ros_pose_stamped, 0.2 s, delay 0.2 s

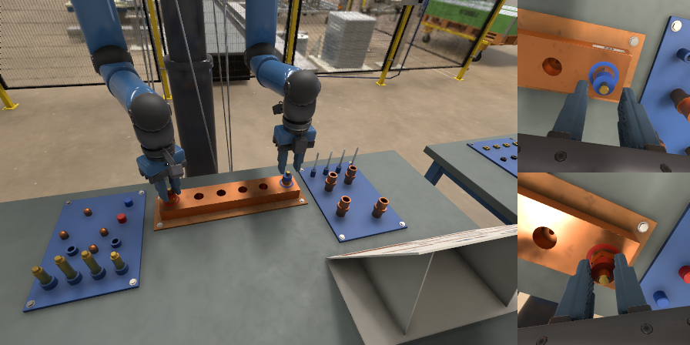R 413 -93 63, 0 0 -100, 56 -83 0, 25. L 410 226 94, 0 0 -100, -2 100 0, 34. Base. Camera 912 -15 539, -72 22 -65, 25 97 5
right_pose: {position: {x: 0.4130, y: -0.0931, z: 0.0627}, orientation: {x: 0.957, y: 0.291, z: 0.000, w: 0.001}}
right_gripper: {position: 0.0250}
left_pose: {position: {x: 0.4100, y: 0.2265, z: 0.0943}, orientation: {x: 0.008, y: -1.000, z: -0.001, w: 0.001}}
left_gripper: {position: 0.0344}
base: {forward: 0.0000, left: 0.0000, turn_left: 0.000}

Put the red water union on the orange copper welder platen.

right_pose: {position: {x: 0.4122, y: -0.0936, z: 0.0615}, orientation: {x: 0.957, y: 0.291, z: 0.000, w: 0.001}}
right_gripper: {position: 0.0400}
left_pose: {position: {x: 0.4100, y: 0.2263, z: 0.0943}, orientation: {x: 0.008, y: -1.000, z: -0.001, w: 0.001}}
base: {forward: 0.0000, left: -0.0001, turn_left: 0.000}
